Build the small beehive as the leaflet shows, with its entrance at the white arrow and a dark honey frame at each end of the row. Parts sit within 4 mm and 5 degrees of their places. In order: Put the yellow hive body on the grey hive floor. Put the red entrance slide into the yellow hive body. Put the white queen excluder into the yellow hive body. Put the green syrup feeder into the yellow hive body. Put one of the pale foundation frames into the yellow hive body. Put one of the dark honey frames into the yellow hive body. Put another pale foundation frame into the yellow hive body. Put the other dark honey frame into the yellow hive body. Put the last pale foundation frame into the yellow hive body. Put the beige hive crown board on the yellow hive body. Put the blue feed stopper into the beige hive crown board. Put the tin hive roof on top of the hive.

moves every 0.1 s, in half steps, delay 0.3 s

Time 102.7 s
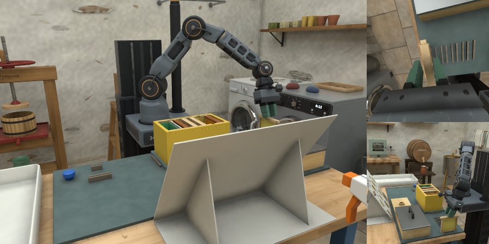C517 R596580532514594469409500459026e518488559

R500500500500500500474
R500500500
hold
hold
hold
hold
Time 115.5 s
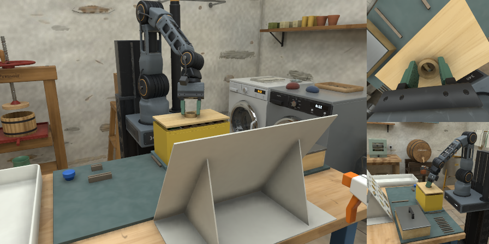C517 R511566493496594466400500510044e470471566

R500508498
R500510500
R500510500500502498500
R500508500
R500506500500500500500
hold
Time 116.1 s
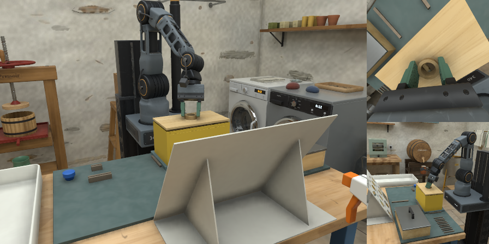C517 R511567493496594466400500510044e471471565

hold
R500502500500500500514
hold
hold
hold
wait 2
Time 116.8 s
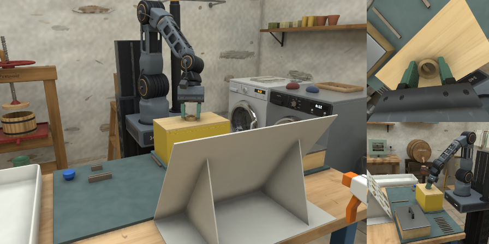C517 R511568493497594466401500510044e472471565

hold
hold
R500480500
R493462497500498500496
R463458484500494500500
R427462467500490500500
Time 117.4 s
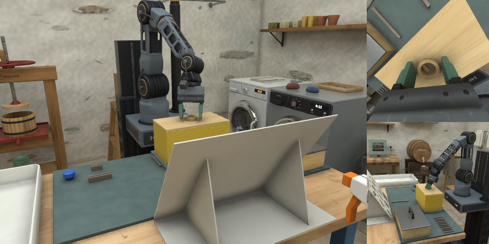C517 R511568493496594466401500510058e472471564

R409474458500486500500
R403486457500486500500
R401492457500486500500
R401494457500484502500
R398496455498484502500
